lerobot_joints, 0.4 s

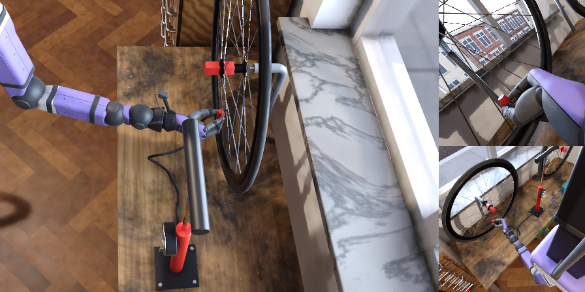R joints -74 0 94 -5 -6 81, 103 591 136, -44 89 -13, 89 45 10, 16, tips 16 27 123, 17 58 122, 7 57 123, -8 29 64, -17 31 56. Torso joints 200. Base. Camera 830 351 1282, -47 17 -86, 11 98 13
{"j1.pos": -74.4, "j2.pos": 0.2, "j3.pos": 93.5, "j4.pos": -5.0, "j5.pos": -6.1, "j6.pos": 81.5, "grip.pos": 17, "thumb_x.pos": 16.2, "thumb_y.pos": 27.2, "thumb_z.pos": 122.7, "index_x.pos": 17.2, "index_y.pos": 58.3, "index_z.pos": 121.6, "middle_x.pos": 6.8, "middle_y.pos": 57.3, "middle_z.pos": 122.9, "ring_x.pos": -7.7, "ring_y.pos": 28.6, "ring_z.pos": 63.9, "little_x.pos": -17.2, "little_y.pos": 30.8, "little_z.pos": 56.3, "t1.pos": 200.1, "forward.pos": 0.0, "left.pos": 0.0, "turn_left.pos": 0.0}

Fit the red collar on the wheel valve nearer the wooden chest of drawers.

{"j1.pos": -74.8, "j2.pos": 0.2, "j3.pos": 92.6, "j4.pos": -4.6, "j5.pos": -5.5, "j6.pos": 81.4, "grip.pos": 1, "thumb_x.pos": 20.6, "thumb_y.pos": 69.7, "thumb_z.pos": 100.3, "index_x.pos": 19.8, "index_y.pos": 38.2, "index_z.pos": 114.6, "middle_x.pos": 4.4, "middle_y.pos": 37.5, "middle_z.pos": 111.9, "ring_x.pos": -8.0, "ring_y.pos": 28.5, "ring_z.pos": 62.9, "little_x.pos": -16.1, "little_y.pos": 30.9, "little_z.pos": 57.6, "t1.pos": 199.9, "forward.pos": 0.1, "left.pos": 0.0, "turn_left.pos": 0.0}
